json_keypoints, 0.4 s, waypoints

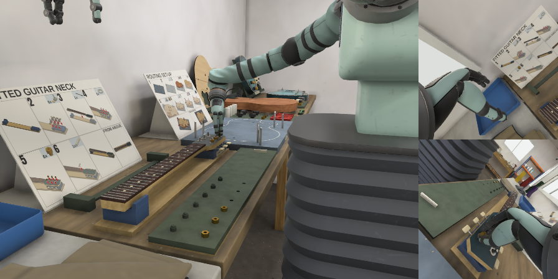R 441 -366 65, -6 3 -100, -14 99 4, 7, tips 13 30 105, 20 48 106, 5 50 105. L 502 254 389, 0 0 -100, -100 0 0, 70, tips 12 2 105, 18 -80 105, 3 -81 105. Base. Camera 77 774 329, 32 -92 -24, -94 -33 0
{"right": {"points": [448.1, -370.0, 184.7, 442.7, -379.3, 64.4, 439.0, -353.0, 65.5], "thumb": [13.1, 29.7, 105.0], "index": [19.9, 47.9, 105.6], "middle": [5.4, 49.8, 105.5]}, "left": {"points": [501.0, 253.7, 509.2, 456.6, 253.7, 389.0, 546.4, 253.4, 389.4], "thumb": [12.2, 2.0, 104.7], "index": [17.5, -80.2, 105.3], "middle": [3.4, -80.6, 105.4]}, "base": [0.0, 0.0, 0.000]}

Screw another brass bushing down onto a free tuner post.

{"right": {"points": [446.5, -369.0, 182.5, 439.4, -375.7, 62.5, 441.5, -355.8, 62.9], "thumb": [13.0, 37.8, 102.6], "index": [19.6, 45.6, 104.9], "middle": [5.2, 44.8, 103.4]}, "left": {"points": [500.6, 253.9, 509.4, 456.2, 253.8, 389.2, 546.0, 253.6, 389.6], "thumb": [12.3, 2.0, 104.8], "index": [17.5, -80.3, 105.3], "middle": [3.4, -80.8, 105.4]}, "base": [0.1, 0.1, 0.000]}
